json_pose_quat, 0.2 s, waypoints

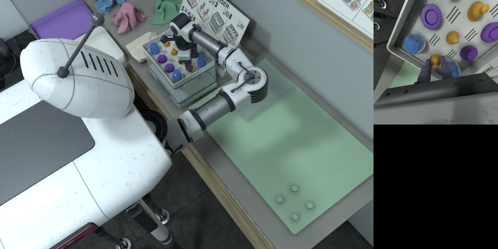R 569 329 195, 0 1 -100, 62 78 1, 23. Base. Camera 175 -487 1261, 19 47 -86, 83 -55 -12
{"arm": {"position": [0.569, 0.329, 0.195], "rotation": [0.001, 0.330, 0.944, 0.004], "gripper": 0.023}, "base": [0.000, 0.000, 0.000]}

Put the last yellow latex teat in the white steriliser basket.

{"arm": {"position": [0.570, 0.329, 0.181], "rotation": [0.001, 0.334, 0.942, 0.004], "gripper": 0.000}}
